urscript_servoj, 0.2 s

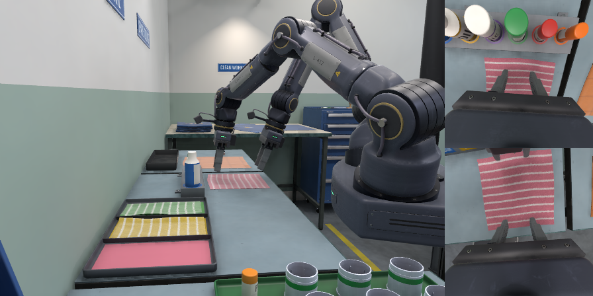R joints -10 27 -12 131 -65 7 40, 406 -184 58, 32 12 -94, 35 -94 0, 46. L joints -46 73 -19 60 -7 56 62, 539 -131 54, 15 6 -99, 35 -94 -1, 46. Torso joints 506. Base. Camera 213 890 291, 29 -94 -16, -96 -29 0
servoj([-0.1733, 0.4780, -0.2132, 2.2822, -1.1372, 0.1289, 0.7026]) # right
rq_move(147) # right
servoj([-0.7974, 1.2746, -0.3264, 1.0489, -0.1217, 0.9785, 1.0840]) # left
rq_move(148) # left
set_torso([0.506])
set_base([0.000, 0.000, 0.0000])

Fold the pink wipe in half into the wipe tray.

servoj([-0.1926, 0.4892, -0.2401, 2.2827, -1.1506, 0.1119, 0.7183]) # right
servoj([-0.7945, 1.2806, -0.3261, 1.0461, -0.1216, 0.9750, 1.0833]) # left
